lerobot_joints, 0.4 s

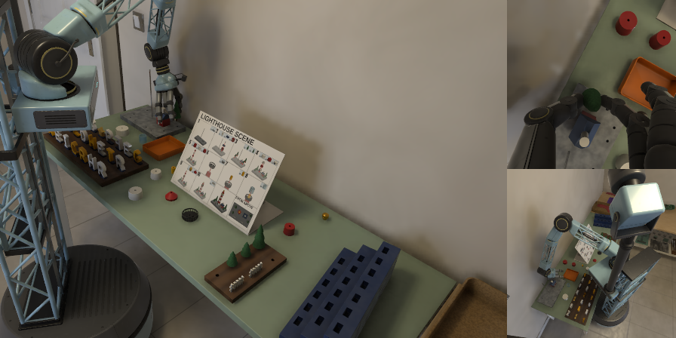R joints -34 58 31 106 -71 49 -124, 469 473 114, 26 -22 -94, -54 -84 5, 24, tips 0 -24 176, 30 94 176, 0 23 178, -30 98 175. Torso joints 639. Base. Camera 331 -1312 951, 24 81 -54, 97 -24 8
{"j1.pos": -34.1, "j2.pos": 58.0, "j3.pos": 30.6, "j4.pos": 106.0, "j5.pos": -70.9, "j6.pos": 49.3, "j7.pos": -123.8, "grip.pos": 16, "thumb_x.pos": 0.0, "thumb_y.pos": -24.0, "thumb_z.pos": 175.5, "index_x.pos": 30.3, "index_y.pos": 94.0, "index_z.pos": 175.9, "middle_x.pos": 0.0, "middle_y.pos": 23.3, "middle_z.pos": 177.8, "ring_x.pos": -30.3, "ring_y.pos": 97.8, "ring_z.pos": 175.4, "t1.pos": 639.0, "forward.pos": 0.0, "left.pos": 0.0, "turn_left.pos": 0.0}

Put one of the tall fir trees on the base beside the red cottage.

{"j1.pos": -35.9, "j2.pos": 60.7, "j3.pos": 29.4, "j4.pos": 103.5, "j5.pos": -73.3, "j6.pos": 47.9, "j7.pos": -123.1, "grip.pos": 6, "thumb_x.pos": 0.0, "thumb_y.pos": -18.4, "thumb_z.pos": 173.7, "index_x.pos": 30.3, "index_y.pos": 94.1, "index_z.pos": 175.8, "middle_x.pos": 0.0, "middle_y.pos": 14.4, "middle_z.pos": 175.1, "ring_x.pos": -30.3, "ring_y.pos": 98.0, "ring_z.pos": 175.3, "t1.pos": 639.1, "forward.pos": 0.0, "left.pos": 0.0, "turn_left.pos": 0.0}
